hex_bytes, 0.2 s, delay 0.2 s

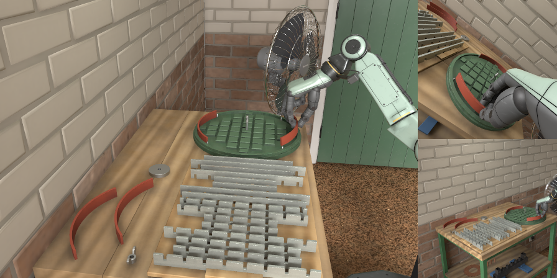R 266 465 1057, -7 100 1, -99 -7 15, 0, tips 20 46 148, 31 66 150, 9 65 150, -14 51 67. Base. Camera 514, 0 44 90, 100 1 0

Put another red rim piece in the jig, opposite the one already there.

7ED7F88107587D27A1FFF7F17F3806800800800800800800800800800800800800
